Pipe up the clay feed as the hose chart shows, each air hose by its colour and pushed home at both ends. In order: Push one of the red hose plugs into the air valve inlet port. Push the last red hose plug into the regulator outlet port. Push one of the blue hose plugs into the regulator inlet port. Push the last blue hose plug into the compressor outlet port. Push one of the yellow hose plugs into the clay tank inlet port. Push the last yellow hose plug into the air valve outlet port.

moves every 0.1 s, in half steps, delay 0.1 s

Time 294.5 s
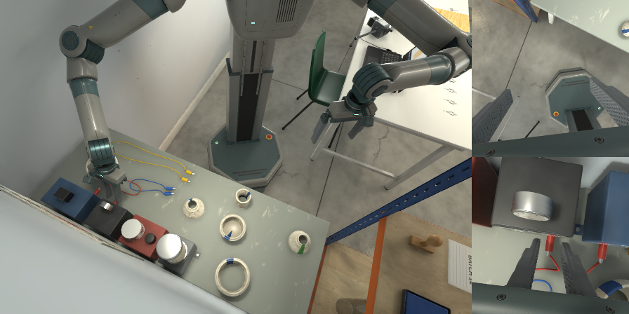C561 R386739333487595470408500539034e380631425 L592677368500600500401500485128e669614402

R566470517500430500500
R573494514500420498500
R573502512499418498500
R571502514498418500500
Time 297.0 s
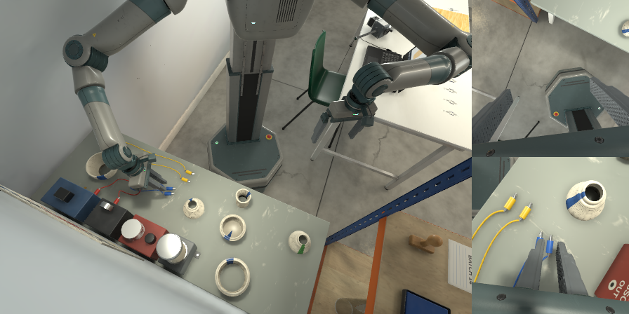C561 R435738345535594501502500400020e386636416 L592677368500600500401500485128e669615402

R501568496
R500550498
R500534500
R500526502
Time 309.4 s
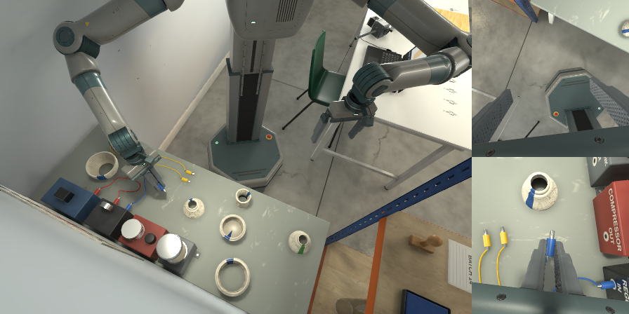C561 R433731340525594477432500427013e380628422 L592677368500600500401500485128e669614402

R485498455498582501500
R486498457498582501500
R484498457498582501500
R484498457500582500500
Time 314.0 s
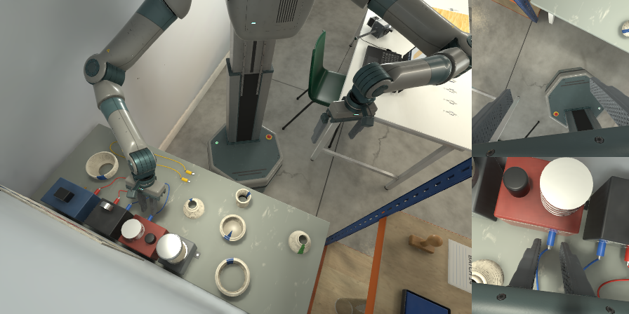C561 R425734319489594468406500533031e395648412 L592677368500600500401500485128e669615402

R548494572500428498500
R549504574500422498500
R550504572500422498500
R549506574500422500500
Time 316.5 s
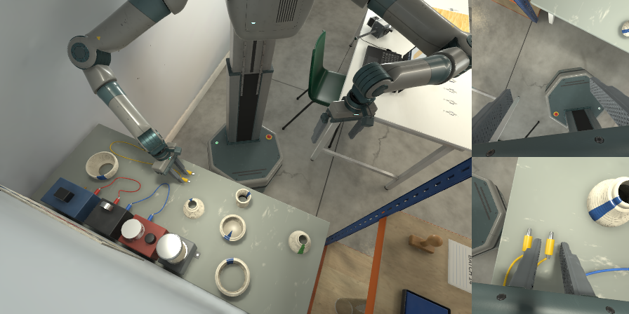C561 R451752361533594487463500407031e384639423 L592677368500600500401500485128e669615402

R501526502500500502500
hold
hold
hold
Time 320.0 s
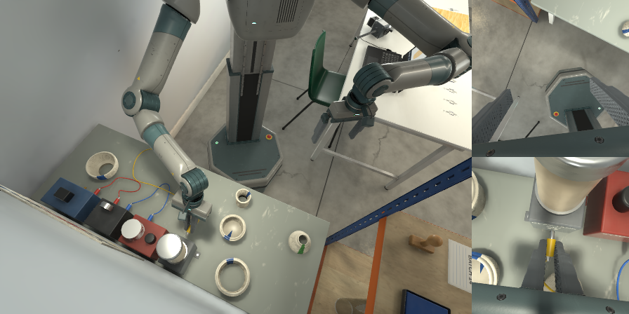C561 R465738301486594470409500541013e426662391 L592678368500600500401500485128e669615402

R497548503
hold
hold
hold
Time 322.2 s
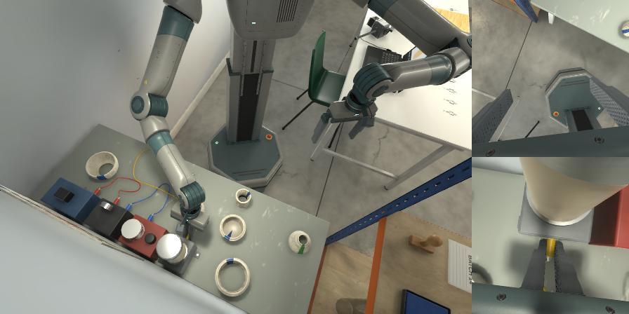C561 R462748296486595471409499542013e432663389 L592678368500600500401500485128e669614402

hold
hold
R501496502500500500521
hold
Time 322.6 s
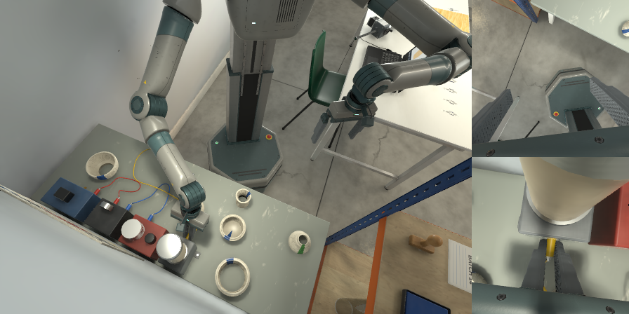C561 R462748296486594470409500542013e431663389 L592677368500600500401500485128e669614402

hold
R500492502
R500464506
R502432515500496500500
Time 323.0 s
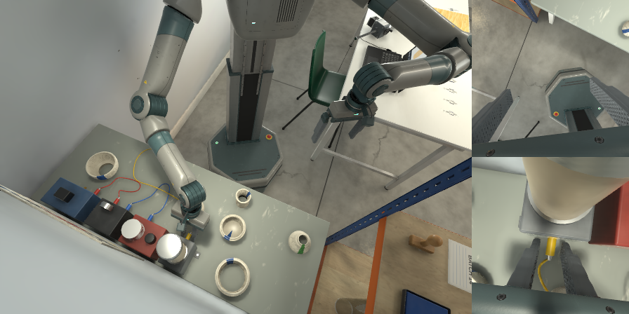C561 R463747296486594470409500542034e431663389 L592677368500600500401500485128e669614403

R503406538500486500500e439470512
R501402562500472500497
R493420593500452500500
R489444619500434500500
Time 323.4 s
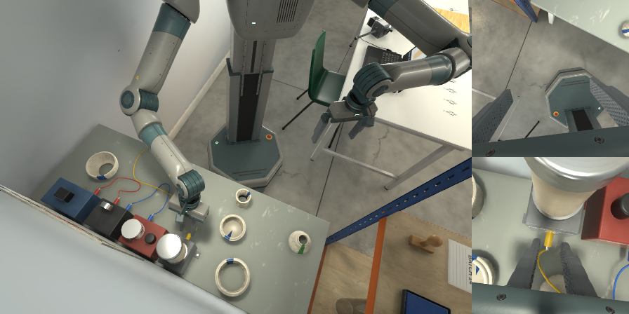C561 R463734301488594469406500535031e422659392 L592678368500600500401500485128e669614402

R484466636502422500500
R485476643502416500500
R485488643502416500500
R486500645502414499500
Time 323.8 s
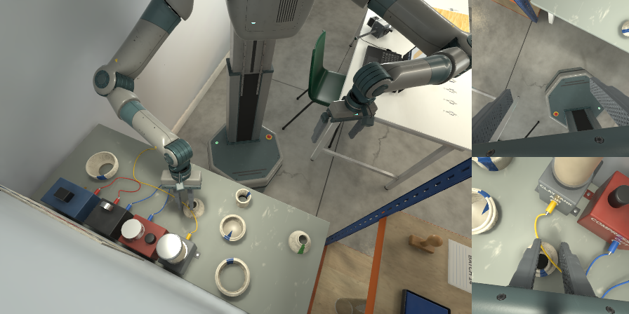C561 R460726322501594466400499494031e401650405 L592677368500600500401500485128e669614402

R486514645502416499500e415416569
R486524645500416498500
R485534643500416498500
R484540638500420498500
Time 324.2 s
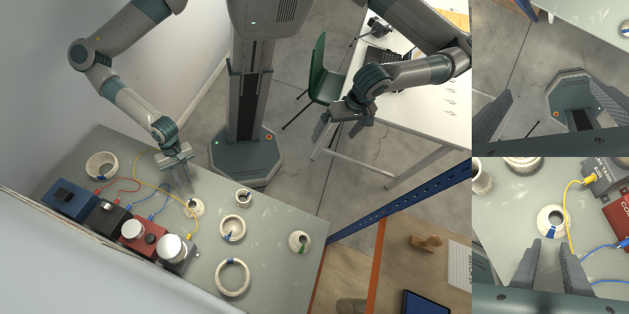C561 R458727346517594471416499446031e385636418 L592677368500600500401500485128e669615402

R486538622502430499500
R488530598502444499500
R493518560500464498500
R498508531
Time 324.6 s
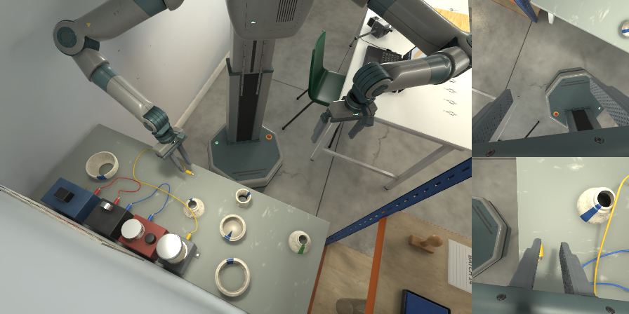C561 R455734367528594481446499416031e378627426 L592677368500600500401500485128e669615402

hold
R501498504
hold
R501502502
R501520502500496502500
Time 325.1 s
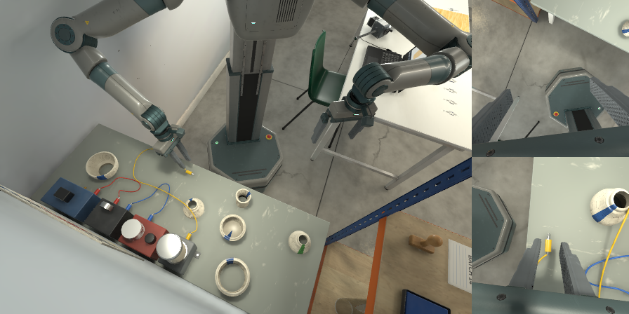C561 R455735371530594483453500412031e378626427 L592677368500600500401500485128e669615402

R503544503500492502500
R501568502501488502500
R501580502502486500500
R504574501
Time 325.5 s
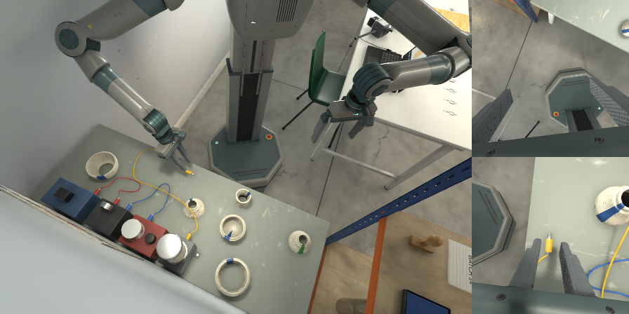C561 R455741371530594485456499410031e379630426 L592677368500600500401500485128e669615402

R501562502500492500500
R501548502
R501540502
R501526502
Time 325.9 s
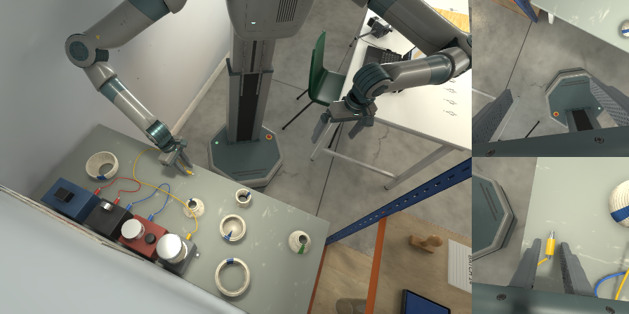C561 R455753371532594487461501408031e383638424 L592677368500600500401500485128e669615402

R501512502
hold
hold
R501498502500500502469
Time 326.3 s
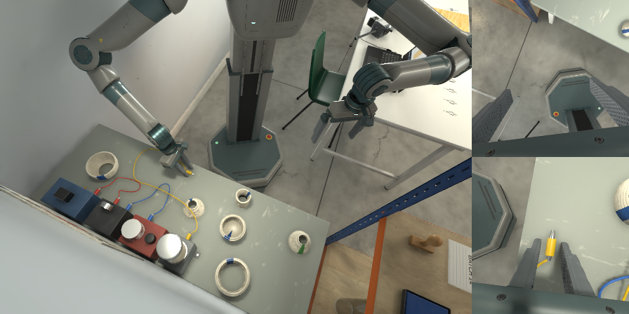C561 R455757371531594487461500408031e384640424 L592677368500600500401500485128e669615402

hold
hold
hold
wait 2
R501464502
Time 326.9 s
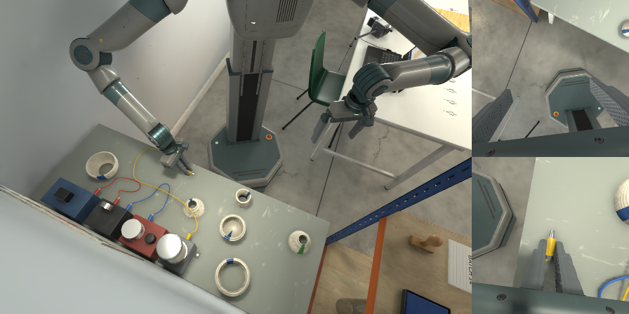C561 R455757371531594487461500408014e385640424 L592677368500600500401500485128e669615402

R501428502
R500390500
R501372502500500498500
R500362502
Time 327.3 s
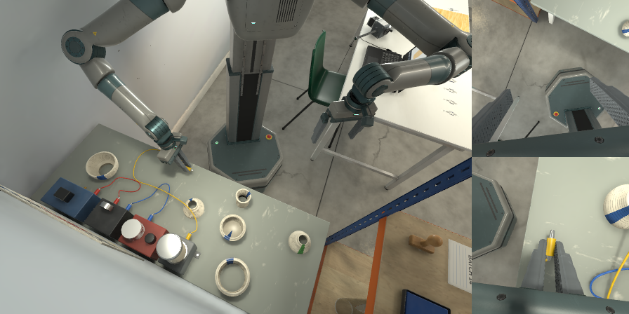C561 R455745371530594486461499408014e381634425 L592677368500600500401500485128e669615402

R495360503500502498500
R476368498500510498500
R447382497500520498500
R413410493500532498500
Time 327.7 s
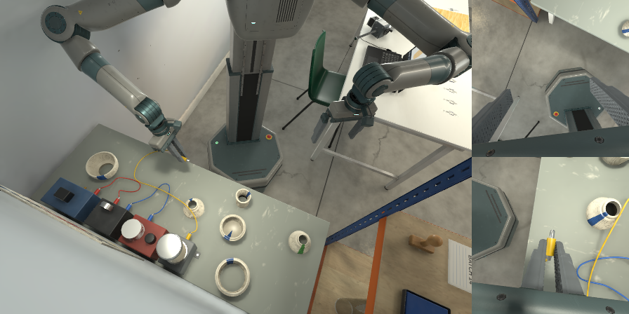C561 R452721370531594485458500409014e375618427 L592677368500600500401500485128e669615402

R387436490500540498500
R369460488500546500500
R361470486500548500500
R361474486500548502500
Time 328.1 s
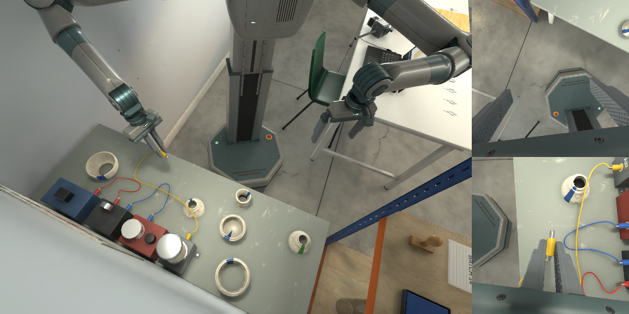C561 R433711368527594479438500422014e370599434 L592677368500600500401500485128e669615402

R361474486500548502500
R361474486500550502500
R359474487500550502500
R358474489500550502500e500458523
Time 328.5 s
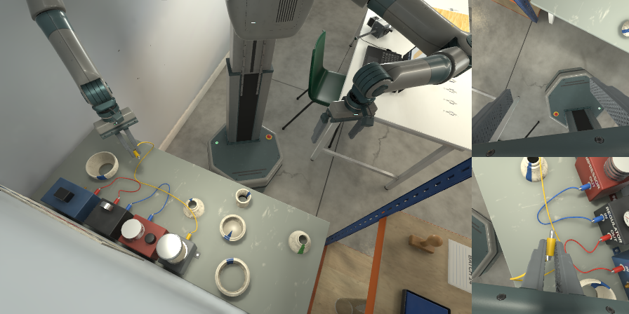C561 R408707365519594472417500444014e369585440 L592677368500600500401500485128e669615402

R358474489500550502500
R358478489500550502500
R358484489500552502500
R358502489500554502500
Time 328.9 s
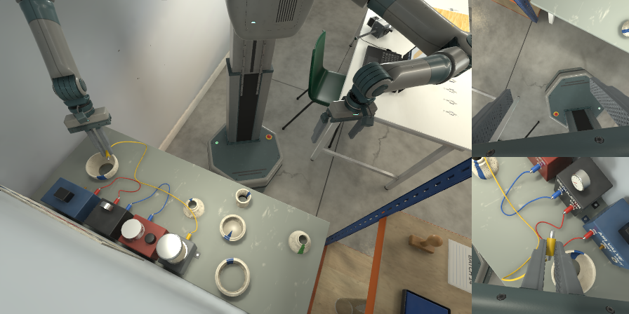C561 R384703363510594468404500471014e369578443 L592677368500600500401500485128e669614402

R363522488500556502500
R372550491500556500500
R382572493500556502500
R396592496500554502500
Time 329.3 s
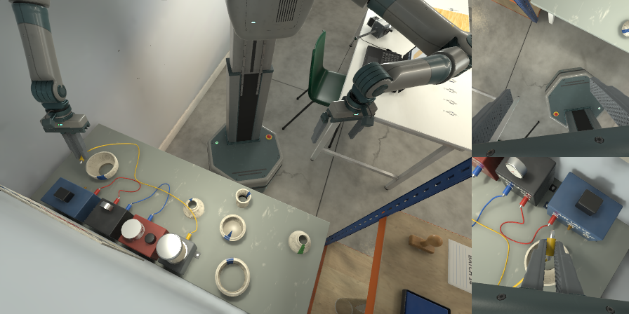C561 R360708361499594466400501504014e369581442 L592677368500600500401500485128e669615403

R408604495500550502500
R419612496500546502500
R429616495501542502500
R451610492501528502500
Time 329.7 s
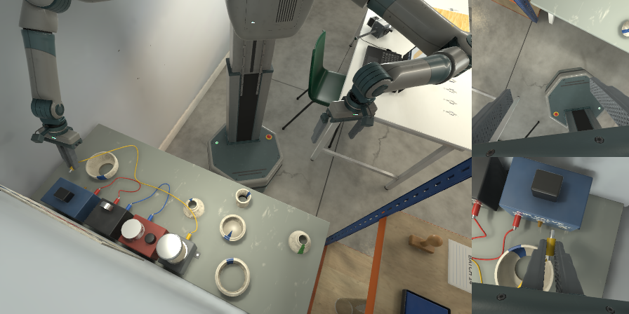C561 R344726359490594468406501533014e370597436 L592677368500600500401500485128e669615403

R474600489
R492586492
R499572498
R502546500
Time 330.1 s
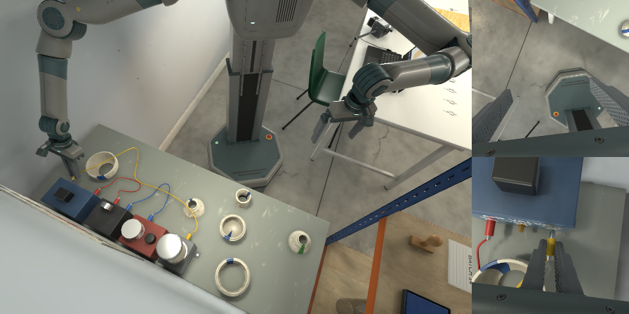C561 R339743357486594470409500541014e373615431 L592677368500600500401500485128e669614403

hold
R502504500
hold
R503498503
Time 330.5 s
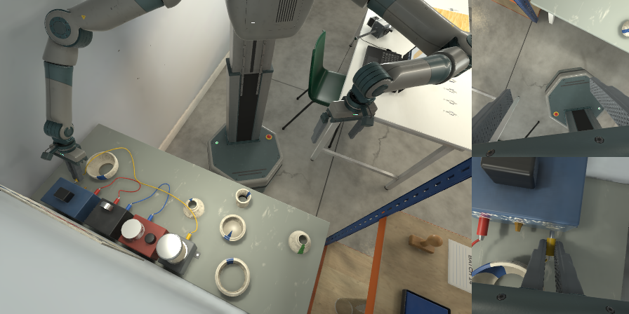C561 R339748357486594470409499541014e375621429 L592677368500600500401500485128e669614403

hold
hold
R502496500
R500496494
R499496489500502498500
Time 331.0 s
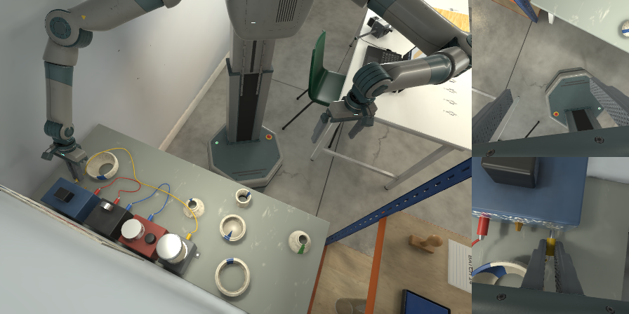C561 R339748357486594470409500541014e375622429 L592677368500600500401500485128e669615403

R497496487
R493496486
R492496482
R491496479
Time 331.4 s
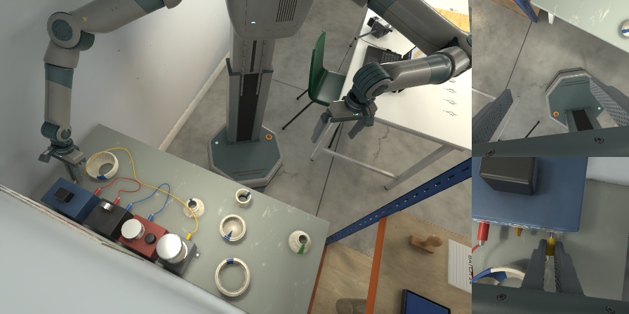C561 R338748355487595471409500542014e376623428 L592677368500600500401500485128e669614402

R489496477
R491496479
R491496479
hold
